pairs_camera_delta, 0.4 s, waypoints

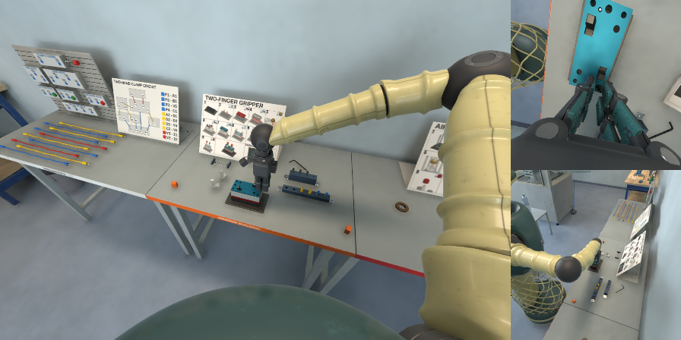R 29 60 793, 1 70 71, 29 -68 67, 14. Base. Head -6 45. Camera 704, 0 -70 -71

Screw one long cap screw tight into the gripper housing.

position x=+13 y=+5 z=-6 rotation rx=+0.1 ry=+0.0 rz=+0.2 grip=-1 | base forward=+0 left=+0 turn_left=+0.0
